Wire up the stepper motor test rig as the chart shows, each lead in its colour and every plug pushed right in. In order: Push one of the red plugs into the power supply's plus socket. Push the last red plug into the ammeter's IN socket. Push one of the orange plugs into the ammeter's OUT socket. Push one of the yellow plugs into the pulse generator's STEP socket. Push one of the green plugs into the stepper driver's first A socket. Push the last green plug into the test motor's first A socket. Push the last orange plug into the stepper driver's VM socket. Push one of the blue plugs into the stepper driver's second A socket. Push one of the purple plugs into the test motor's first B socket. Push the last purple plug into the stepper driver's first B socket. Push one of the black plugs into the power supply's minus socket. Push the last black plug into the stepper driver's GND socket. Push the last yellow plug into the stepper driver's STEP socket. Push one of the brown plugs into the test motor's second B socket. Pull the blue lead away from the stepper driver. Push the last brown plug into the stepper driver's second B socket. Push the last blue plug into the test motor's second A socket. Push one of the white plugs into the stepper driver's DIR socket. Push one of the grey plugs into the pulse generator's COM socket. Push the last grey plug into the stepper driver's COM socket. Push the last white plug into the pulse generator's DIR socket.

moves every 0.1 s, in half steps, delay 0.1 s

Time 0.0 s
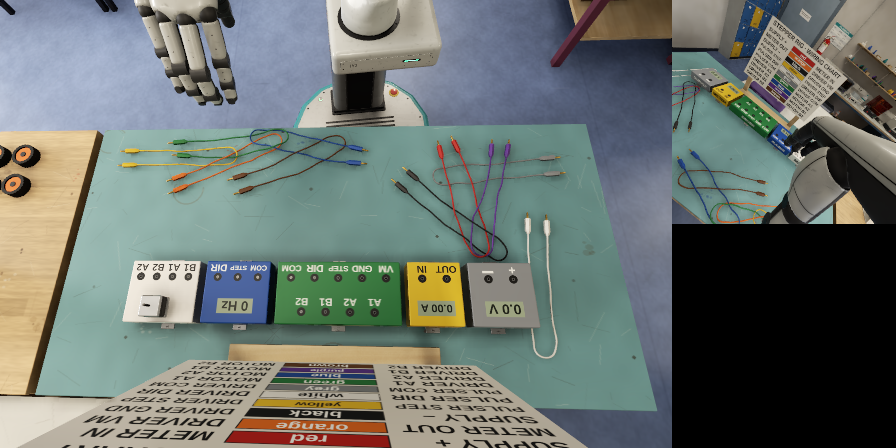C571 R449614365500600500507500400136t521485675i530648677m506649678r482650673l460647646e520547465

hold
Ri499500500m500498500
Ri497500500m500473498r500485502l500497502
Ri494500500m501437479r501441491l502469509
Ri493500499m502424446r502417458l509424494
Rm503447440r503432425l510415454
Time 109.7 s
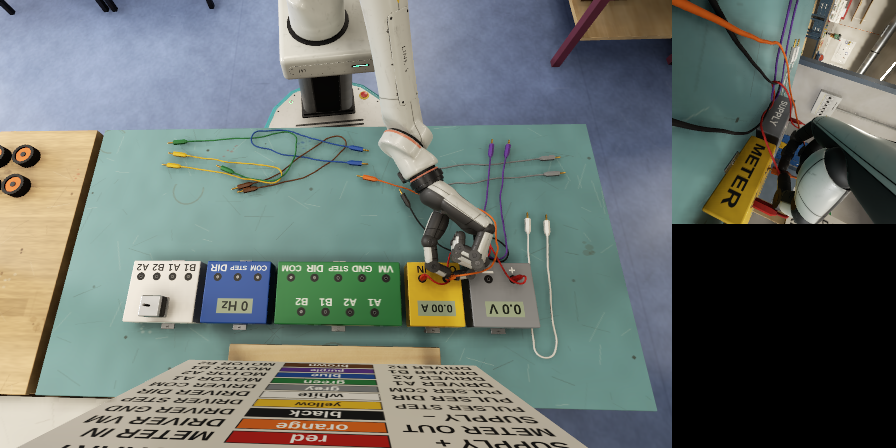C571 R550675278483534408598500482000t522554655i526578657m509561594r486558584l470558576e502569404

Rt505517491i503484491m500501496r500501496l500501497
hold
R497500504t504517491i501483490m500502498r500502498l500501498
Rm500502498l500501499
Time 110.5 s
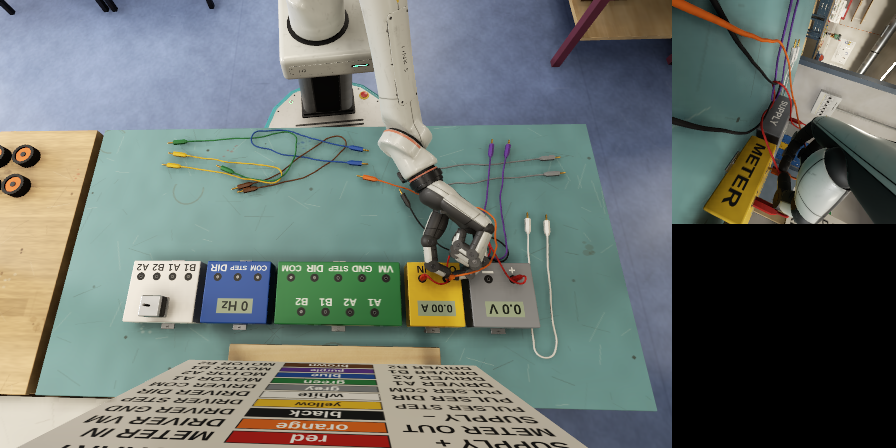C571 R550675278484534407598500482000t522554655i529578658m509564589r485561580l469559572e502569404

R495510505
R495510505
R495512503t506519490
R493514503
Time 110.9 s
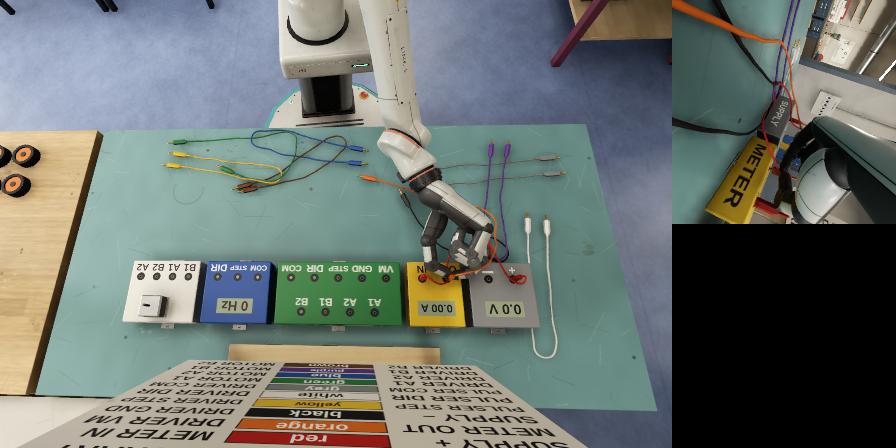C571 R550675278484534407598499482000t521554655i527578658m509564589r485561580l469559572e502570404

R493514503
R495516503
R495516503
hold
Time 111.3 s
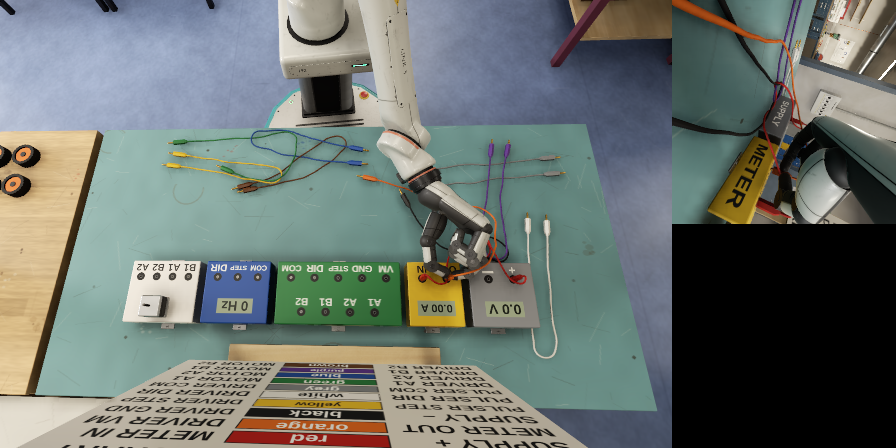C571 R550676278484534407598499482000t521555655i527578658m509564589r485561580l469559572e502570403

hold
hold
hold
hold
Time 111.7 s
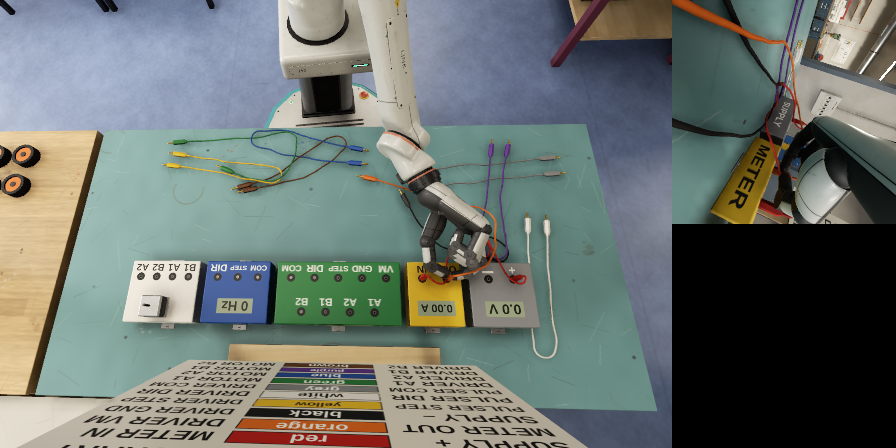C571 R550677278484534407598500482000t521555655i527578658m509564589r485561580l469559572e502570403

R495508505
hold
R497508506
hold
hold
